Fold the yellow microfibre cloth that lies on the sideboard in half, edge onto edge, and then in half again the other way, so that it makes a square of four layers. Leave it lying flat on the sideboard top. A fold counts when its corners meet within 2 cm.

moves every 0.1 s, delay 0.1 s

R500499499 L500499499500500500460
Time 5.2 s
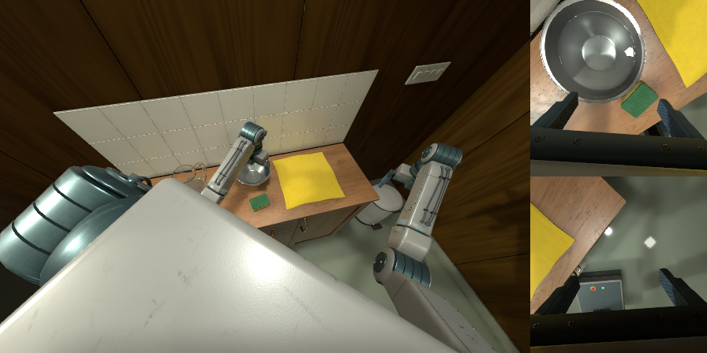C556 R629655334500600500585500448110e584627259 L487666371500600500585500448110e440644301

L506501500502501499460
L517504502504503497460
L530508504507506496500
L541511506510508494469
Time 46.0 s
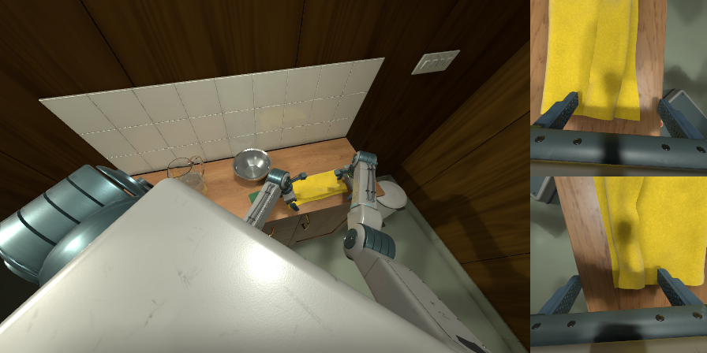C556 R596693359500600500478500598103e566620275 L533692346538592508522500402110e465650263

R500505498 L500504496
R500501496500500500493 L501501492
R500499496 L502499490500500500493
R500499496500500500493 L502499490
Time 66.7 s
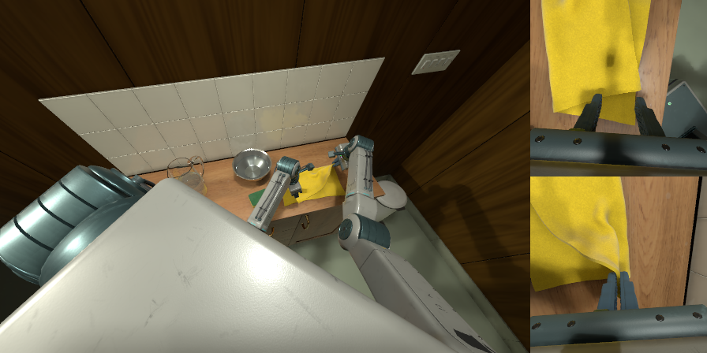C556 R585676385492593535480464591004e561616279 L533683350524597507526500403045e475648270

R496527509511500502536
R498516505
hold
hold
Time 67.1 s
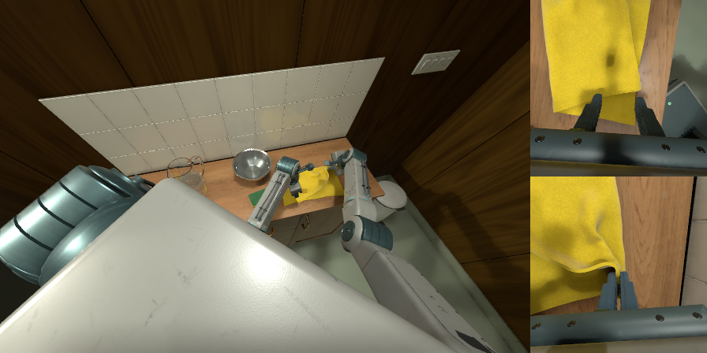C556 R583687389489587548481451585004e563616279 L533683350524597507526500403045e475648270

hold
hold
R500499498
hold
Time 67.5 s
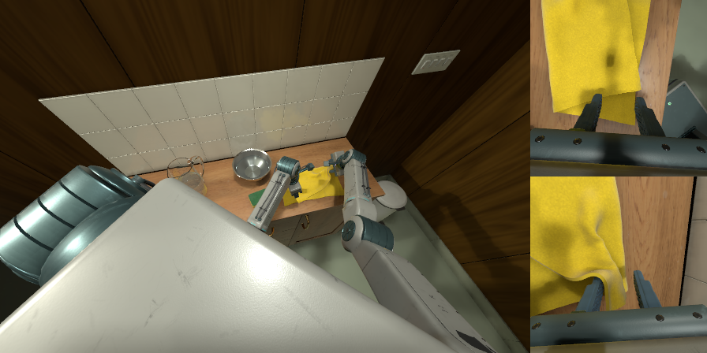C556 R583687390490587548481451585040e563617278 L533683350524597507526500403045e475648270

R500497498
R501489495497500500500
R503480490493500499500
R506473482489500497500
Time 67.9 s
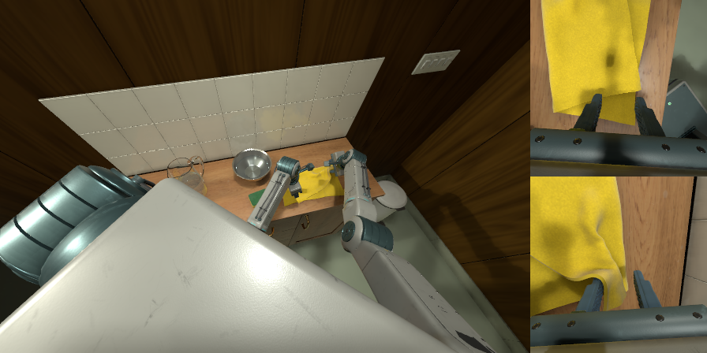C556 R583686389489587547481451585040e563617278 L533683350524597507526500403045e475648270

R509472474485500496500
R511479464482500496500
R513490456480500496500 L499499498500500499495
R514502451480500496500 L497502495500501498500
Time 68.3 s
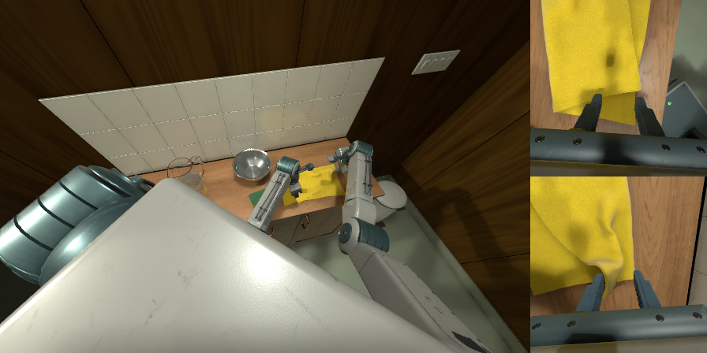C556 R586677381493594533479466592040e561618277 L533683350524597507526500403045e475648270

R515510451481500496500 L493504491501502496500
R513517455484500496500 L491506487501502495500
R511523460487500497500 L490507486501502494500
R508524467490500498500 L490508486501502494500
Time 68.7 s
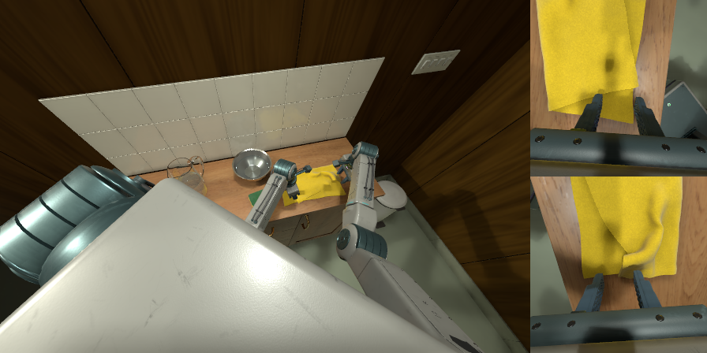C556 R591680365498599511478489597040e561622274 L531684348528596507524500403040e471649267

R506521474492500498500 L490508488501502495500
R503513484 L493505491
R502505492 L497501495501501498500
hold
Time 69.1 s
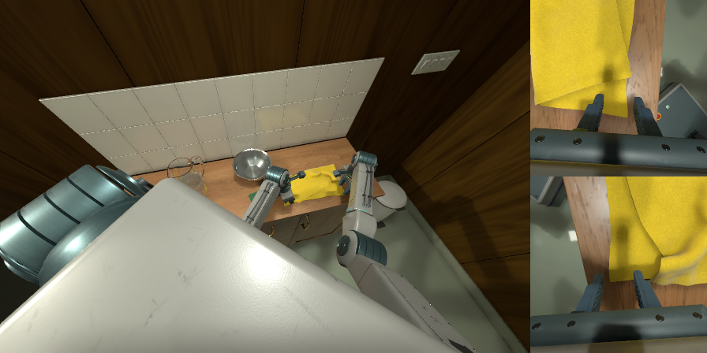C556 R594688356500600501478499598040e561625271 L528687344534594507522499402040e465650263

L500499499
hold
R500500499 L500500500
R499507499 L500506500
R499514499 L500513500
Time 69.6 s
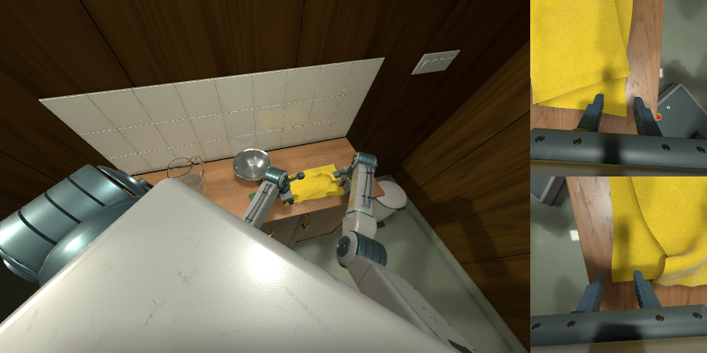C556 R594688355500600500478500598040e561625270 L528688344535593507521500402040e464650262

R500517499 L500517499500499501500
R500515499500500501500 L500515499
R500511499 L500512499
R500508499 L500508499
